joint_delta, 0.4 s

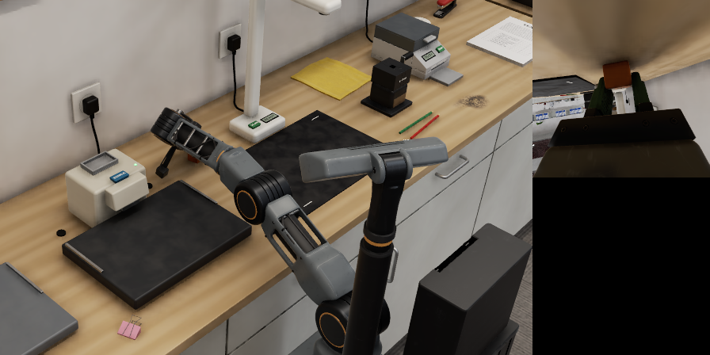R joints 7 59 37 -43 70 79, 717 -203 34, 19 -67 -71, 97 25 2, 31. Torso joints 325. Camera -565 1057 1245, 52 -62 -58, -74 -67 6

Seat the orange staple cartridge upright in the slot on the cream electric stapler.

R499498501505502498527
